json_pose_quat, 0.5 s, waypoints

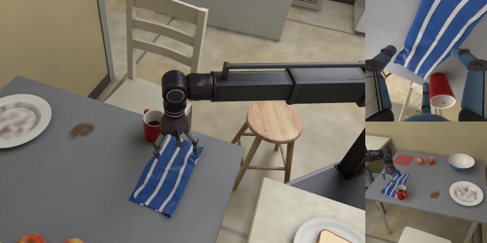R 819 -267 90, -2 2 -100, 72 -70 -2, 118, tips 0 -74 147, 55 31 147, -55 32 147. Camera 1090 312 897, -31 -60 -73, -91 41 5
{"arm": {"position": [0.819, -0.267, 0.090], "rotation": [0.011, -0.921, -0.389, 0.005], "gripper": 0.118, "thumb": [0.000, -0.074, 0.147], "index": [0.055, 0.031, 0.147], "middle": [-0.055, 0.032, 0.147]}}

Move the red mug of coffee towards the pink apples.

{"arm": {"position": [0.819, -0.267, 0.123]}}
